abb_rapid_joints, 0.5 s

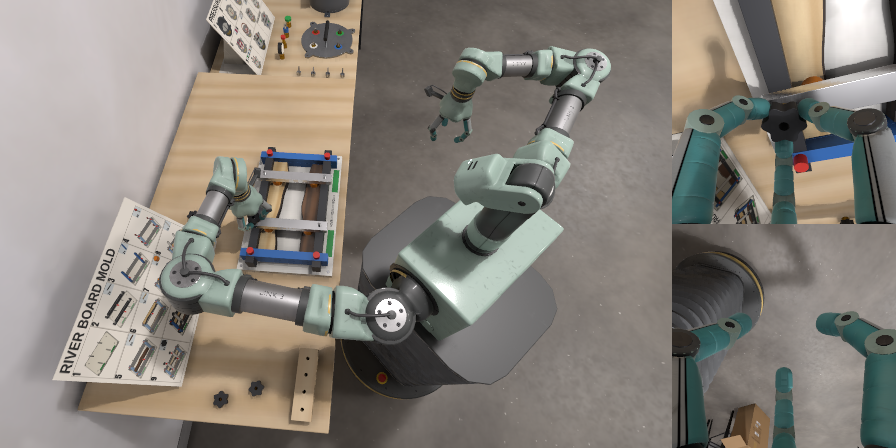R joints 119 76 -108 132 -116 113 -56, 334 -355 170, 0 1 -100, -29 -96 -1, 64, tips 0 -40 147, 35 20 147, -35 20 146. L joints 101 45 -106 98 -112 94 -97, 517 258 102, 1 -2 -100, -49 -87 1, 29, tips 0 23 147, 20 -11 146, -20 -12 146. Torso joints 377. Base. Camera 6 358 1002, 34 -27 -90, -65 -76 -1
T_ROB_R: MoveAbsJ [118.8,76.3,-108.3,131.8,-115.7,113.0,-55.7], vmax, fine, tool0;
T_ROB_R: g_MoveTo 64.0;
T_ROB_R: Set_thumb [0.0,-40.0,146.9];
T_ROB_R: Set_index [34.7,20.0,146.8];
T_ROB_R: Set_middle [-34.7,20.0,146.5];
T_ROB_L: MoveAbsJ [100.6,45.5,-106.4,98.1,-112.4,94.4,-96.7], vmax, fine, tool0;
T_ROB_L: g_MoveTo 29.5;
T_ROB_L: Set_thumb [0.0,22.6,146.5];
T_ROB_L: Set_index [19.6,-11.1,146.5];
T_ROB_L: Set_middle [-20.0,-11.6,146.1];
Set_torso [377.3];
Set_base [0.0,0.0,0.0];

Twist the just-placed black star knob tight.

T_ROB_R: g_MoveTo 63.9;
T_ROB_R: Set_thumb [0.0,-40.8,146.4];
T_ROB_R: Set_index [35.1,20.2,146.5];
T_ROB_R: Set_middle [-35.2,20.4,146.5];
T_ROB_L: MoveAbsJ [103.8,44.7,-111.3,97.8,-108.4,90.9,-147.9], vmax, fine, tool0;
T_ROB_L: g_MoveTo 14.7;
T_ROB_L: Set_thumb [0.0,16.8,144.5];
T_ROB_L: Set_index [12.3,-7.1,143.2];
T_ROB_L: Set_middle [-12.0,-8.2,143.1];
Set_base [0.0,0.1,0.0];
